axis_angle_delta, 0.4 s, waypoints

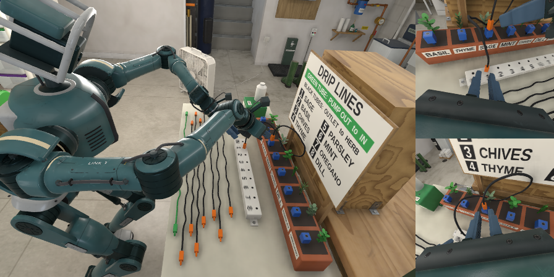R 668 54 946, 69 35 -63, 49 -87 5, 17. L 578 125 882, 72 -29 -63, -42 -91 -6, 17. Base. Camera 429 -582 1435, 4 77 -64, 100 -1 6

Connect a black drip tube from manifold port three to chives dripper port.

right position: -4.3 -3.9 2.7; rotation: -0.76 0.45 0.47 20.7
left position: -1.9 6.1 2.4; rotation: 0.71 0.52 -0.48 20.9
